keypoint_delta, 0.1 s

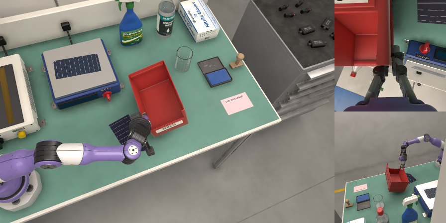R -12 862 413, 4 73 68, -89 34 -31, 3. Camera 988, 8 89 45, 100 -9 0

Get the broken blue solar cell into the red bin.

R507513498492494506500490509
